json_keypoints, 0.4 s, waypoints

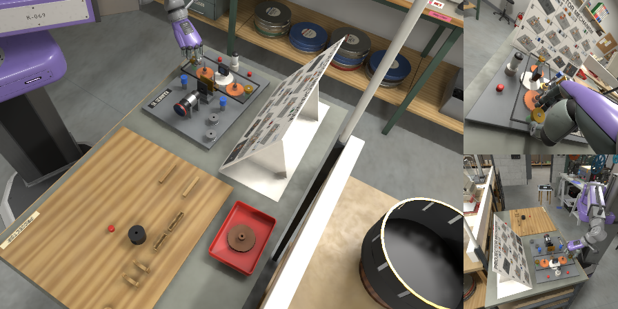R 249 589 61, -1 0 -100, 100 0 -1, 27, tips 16 27 121, 24 68 123, 7 69 124, -8 29 70, -17 30 60. Base. Camera 1034 111 842, -42 37 -83, 59 80 6
{"arm": {"points": [249.9, 589.2, 180.6, 225.5, 588.6, 60.7, 272.7, 588.7, 60.4], "thumb": [15.8, 26.7, 121.4], "index": [24.2, 68.4, 123.0], "middle": [7.1, 69.4, 123.6], "ring": [-7.8, 28.9, 69.6], "little": [-16.5, 30.3, 59.7]}, "base": [0.0, 0.0, 0.000]}

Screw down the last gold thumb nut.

{"arm": {"points": [248.8, 588.6, 180.2, 231.5, 563.5, 60.3, 266.0, 612.7, 60.1], "thumb": [14.7, 20.0, 121.6], "index": [24.2, 73.7, 123.0], "middle": [6.2, 75.6, 122.6], "ring": [-9.0, 31.2, 76.4], "little": [-17.5, 31.3, 64.7]}, "base": [0.0, 0.1, 0.000]}
